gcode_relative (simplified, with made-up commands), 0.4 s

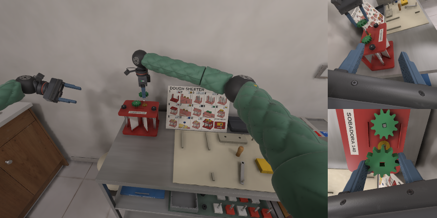R 917 -44 1134, -1 0 -100, 100 -3 -1, 57. L 854 301 1198, -11 -95 -31, -79 27 -55, 65. Base. Camera 155 -13 1563, 79 -17 -59, -20 -98 1

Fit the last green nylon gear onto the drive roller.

T1 G91 G1 X1.9 Y1.3 Z-9.5 A0.0 B0.0 C0.0 S47.6
T2 G91 G1 X-0.3 Y0.0 Z0.2
